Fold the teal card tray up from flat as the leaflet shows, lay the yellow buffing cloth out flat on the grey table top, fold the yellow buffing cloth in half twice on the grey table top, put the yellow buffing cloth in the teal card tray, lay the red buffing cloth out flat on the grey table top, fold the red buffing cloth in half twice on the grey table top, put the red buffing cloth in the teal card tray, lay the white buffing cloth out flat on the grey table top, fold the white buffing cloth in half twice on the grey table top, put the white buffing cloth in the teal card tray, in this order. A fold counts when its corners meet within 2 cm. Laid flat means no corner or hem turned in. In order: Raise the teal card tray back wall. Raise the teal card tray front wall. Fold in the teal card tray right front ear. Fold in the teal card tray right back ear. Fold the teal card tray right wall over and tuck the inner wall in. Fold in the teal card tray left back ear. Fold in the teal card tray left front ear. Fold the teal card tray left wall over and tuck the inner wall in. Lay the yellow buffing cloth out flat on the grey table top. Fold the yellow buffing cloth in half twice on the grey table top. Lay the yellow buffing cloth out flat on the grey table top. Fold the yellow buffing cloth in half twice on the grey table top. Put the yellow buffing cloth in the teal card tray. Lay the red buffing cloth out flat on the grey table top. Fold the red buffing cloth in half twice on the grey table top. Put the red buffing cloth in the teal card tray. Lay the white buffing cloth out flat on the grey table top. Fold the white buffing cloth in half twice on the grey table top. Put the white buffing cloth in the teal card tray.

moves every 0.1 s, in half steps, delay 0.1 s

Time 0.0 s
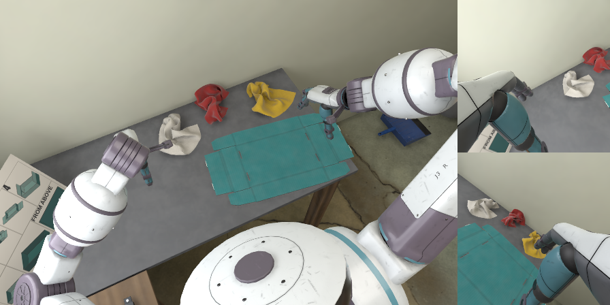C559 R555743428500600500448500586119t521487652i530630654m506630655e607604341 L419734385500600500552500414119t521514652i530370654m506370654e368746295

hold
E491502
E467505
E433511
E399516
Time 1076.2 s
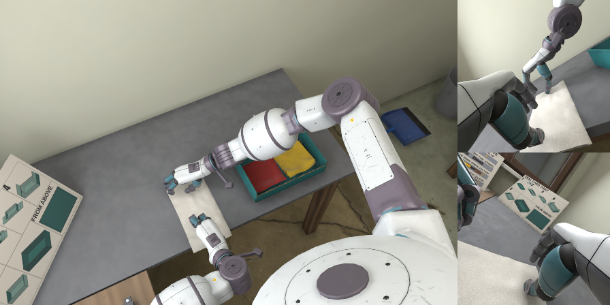C559 R438808397462592494409462485038t521529653i530586654m506587654e567694403 L464804356470586541551551430045t521475653i530409655m506409655e400759249

Rt500499501 L512512470517512511500t500500499i500501500m500501500e495500472
L510518473518512512500t500503500i500497500m500497500
L510518473518512512500t500501500i500499500m500499500
L508522477518512510500t500504500i500496500m500497500
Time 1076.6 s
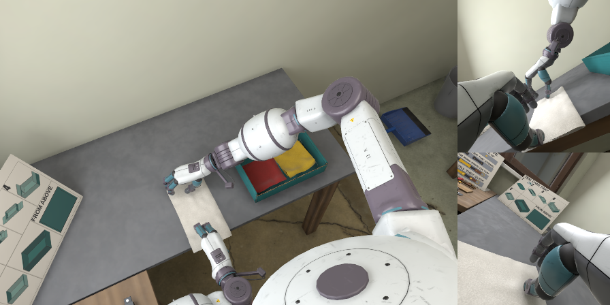C559 R439808397462592494409462485037t521529654i530586654m506587654e567694403 L466805350467577554540563434048t521476653i530408655m506407655e399760242

L505528487516510509500t501500500i500499500m500499500e499500486
L500532496514510508500t500503500i500497500m500497500
L501532498514510508500t500500501i500499500m500499500
L499530502511508506500t500504500i500497500m500497500
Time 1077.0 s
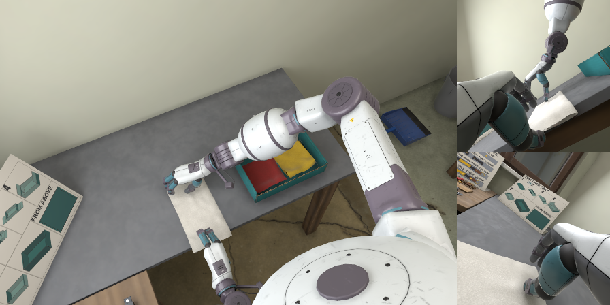C559 R438808397462592494409462485037t521529654i530586654m506587654e567694403 L467810348467568565531573439053t521479653i530405655m506404655e399760239

Rt500498499 L495526509t500501500i500499500m500499500
L492522514504500500500t500503500i500497500m500497500
L492522514t501500500i500500499m500499500
L494518515t500503500i500497500m500497500e502502513
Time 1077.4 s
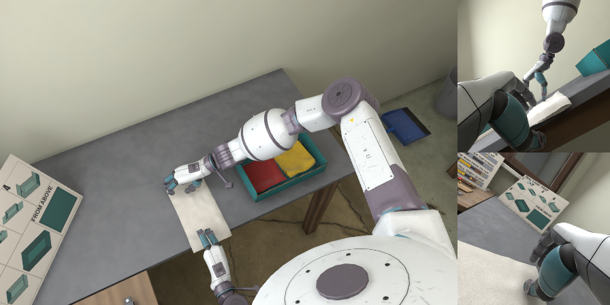C559 R438808397462592494409462485038t521529653i530586654m506587654e567694403 L466816350467564569528577442058t521481653i530402655m506402655e400761238

L494510515t500501500i500500501m500501500
L491504516t500503500i500497501m500498500
Rt500499501 L491502516t500503500i500498500m500498500
L493500512
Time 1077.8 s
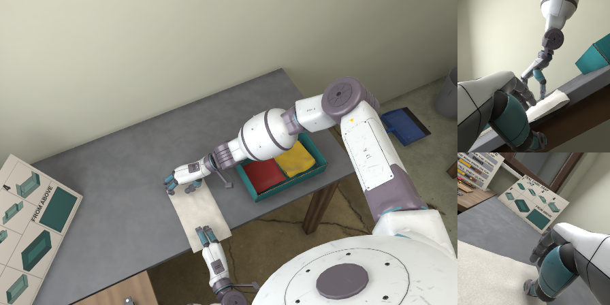C559 R438808397462592494409462485038t521529653i530586654m506587654e567694403 L465818353467564569528577442062t521483653i530400655m505401655e401762240

hold
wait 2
L499500502t500497500i500502500m500502500
L501498503501502503500m500501500
L501496503t500493499i500504499m500502499
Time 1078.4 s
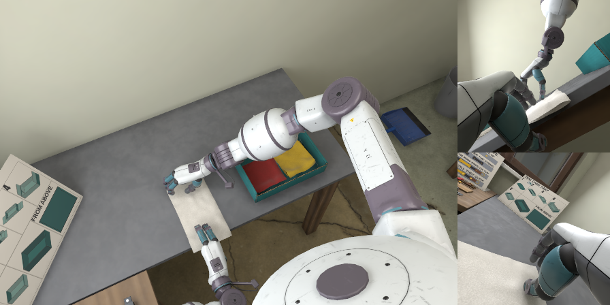C559 R439808397462592494409462485037t521529653i530586654m506587654e567694403 L464818354467564569528577442063t521484653i530400655m505400655e400761241

L500496500500500500500t500498500i500502500m500503500
L499496497t500496500i500505500m500505500
L502496496t500497500i500505500m500505500
L502494496t500496500i500505500m500505500
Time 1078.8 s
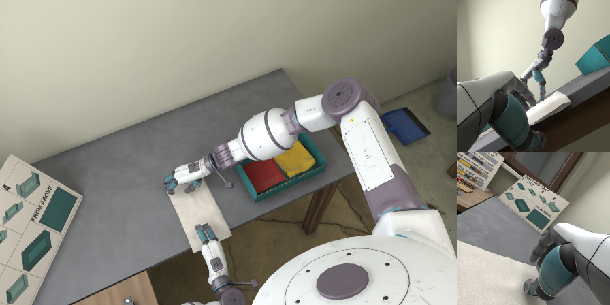C559 R439808397462592494409462485037t521529653i530586654m506587654e567694403 L464817354467564569527577442056t521480653i530404655m506403655e400761241

L502494496t500496500i500505500m500505500
L503496495i500505500m500505500
L503496495t500496500i500505500m500505500
L503496495t500496500i500505500m500505500
